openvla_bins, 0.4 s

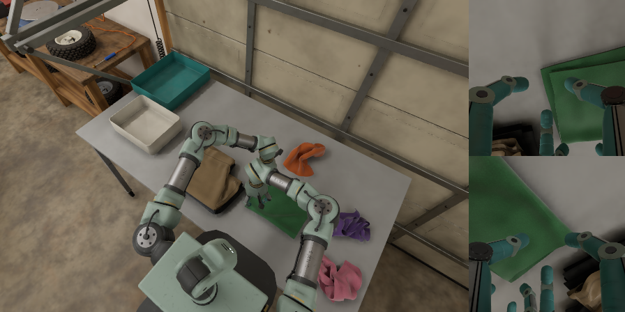R 94 190 1167, 4 57 82, -94 -25 23, 53, tips 0 -35 147, 30 17 147, -30 17 147. L 145 96 1244, 6 56 82, 94 24 -24, 53, tips 0 35 147, 30 -18 146, -30 -17 147. Base. Camera 1959, 0 -56 -83

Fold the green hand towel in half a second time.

112 131 142 129 153 163 96 128 128 128 128 128 128 128 128 128 127 134 131 127 150 165 95 128 128 128 128 128 128 128 128 128 128 128 128
